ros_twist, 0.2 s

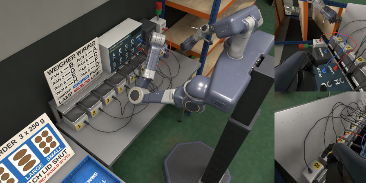R 493 -449 132, 71 -29 -64, -1 91 -42, 40, tips 14 9 116, 15 84 117, 6 43 74, -10 40 66, -22 40 59. L 539 -52 368, 71 0 -71, -1 100 0, 32, tips 16 -14 109, 16 -80 109, 7 -44 74, -10 -40 66, -21 -39 59. Base. Camera -145 917 1236, 42 -53 -74, -79 -62 -1

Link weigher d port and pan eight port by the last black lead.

right_twist: {linear: {x: -0.089, y: 0.002, z: 0.058}, angular: {x: 0.00, y: 0.00, z: 0.00}}
right_gripper: {position: 0.052}
right_thumb: {thumb_x: 0.002, thumb_y: -0.046, thumb_z: 0.042}
right_index: {index_x: 0.000, index_y: 0.049, index_z: 0.040}
right_middle: {middle_x: 0.000, middle_y: 0.000, middle_z: 0.000}
right_ring: {ring_x: 0.000, ring_y: 0.000, ring_z: 0.000}
right_little: {little_x: 0.000, little_y: 0.000, little_z: 0.000}
left_twist: {linear: {x: -0.062, y: -0.003, z: 0.030}, angular: {x: 0.00, y: 0.00, z: 0.00}}
left_gripper: {position: 0.044}
left_thumb: {thumb_x: 0.000, thumb_y: 0.046, thumb_z: 0.066}
left_index: {index_x: -0.001, index_y: -0.038, index_z: 0.068}
left_middle: {middle_x: 0.000, middle_y: 0.000, middle_z: 0.000}
left_ring: {ring_x: 0.000, ring_y: 0.000, ring_z: 0.000}
left_little: {little_x: 0.000, little_y: 0.000, little_z: 0.000}
cmd_vel: {linear: {x: 0.000, y: 0.000}, angular: {z: 0.00}}
